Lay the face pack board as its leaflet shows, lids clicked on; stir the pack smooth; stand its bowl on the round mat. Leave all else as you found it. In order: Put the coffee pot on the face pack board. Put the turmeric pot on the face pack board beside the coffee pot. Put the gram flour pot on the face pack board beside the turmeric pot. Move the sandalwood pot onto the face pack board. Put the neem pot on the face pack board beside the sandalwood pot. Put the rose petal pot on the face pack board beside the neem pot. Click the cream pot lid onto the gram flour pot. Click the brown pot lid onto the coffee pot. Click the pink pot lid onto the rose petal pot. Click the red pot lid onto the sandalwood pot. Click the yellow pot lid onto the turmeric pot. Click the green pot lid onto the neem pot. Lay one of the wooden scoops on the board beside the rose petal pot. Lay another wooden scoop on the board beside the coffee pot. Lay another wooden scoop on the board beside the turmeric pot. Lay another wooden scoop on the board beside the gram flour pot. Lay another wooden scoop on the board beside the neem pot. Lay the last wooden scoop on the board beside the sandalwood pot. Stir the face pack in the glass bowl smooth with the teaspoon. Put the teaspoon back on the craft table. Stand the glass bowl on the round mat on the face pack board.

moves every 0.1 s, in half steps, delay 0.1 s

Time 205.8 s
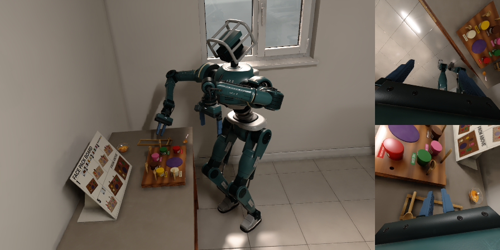C529 R434737655468567433416447487019e457677762 L513672549500600500441500581110e584642551

R540534519473526438500
R536530515480522445500
R529526513486518454500
R520518508491512466500
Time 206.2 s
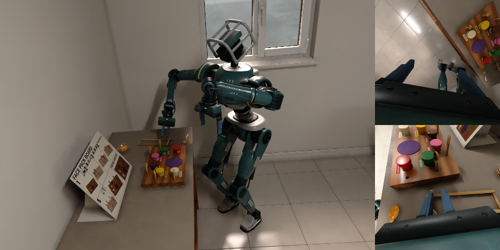C529 R442744659483565426401486510019e461677767 L513672549500600500441500581110e584642551

R511512505495508479500
R504504501497504492500
hold
R500500500
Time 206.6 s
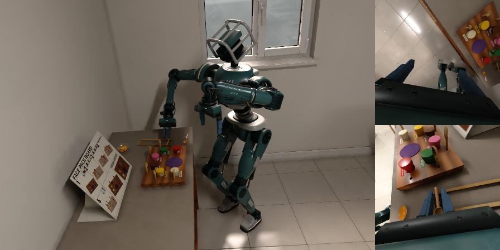C529 R444746660488564424401500516019e461677767 L513672549500600500441500581110e584642551

hold
R501502501
R504508501
R507516501
R510528501501502499500
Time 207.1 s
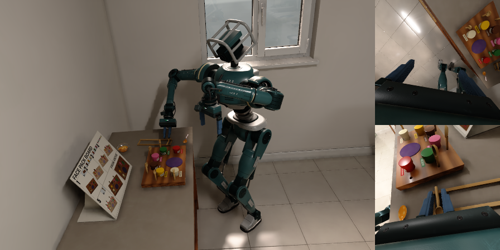C529 R445747660488564424401499515019e461677767 L513672549500600500441500581110e584642551

R510534501
R507530501
R501520501
R500510500
